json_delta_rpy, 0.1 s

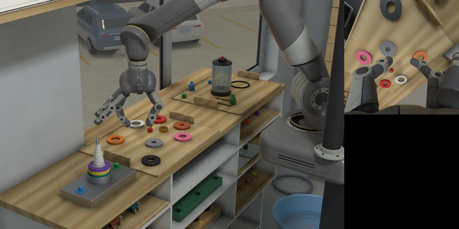R 529 263 88, 0 1 -100, 78 63 1, 46, tips 0 -36 175, 30 125 157, 0 34 178, -30 125 157. Base. Camera -487 1555 812, 52 -76 -39, -82 -57 1

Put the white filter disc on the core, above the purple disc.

{"arm": {"position": {"x": 9.7, "y": -9.6, "z": -1.8}, "rotation": {"roll": 0.1, "pitch": 0.1, "yaw": 3.9}}}
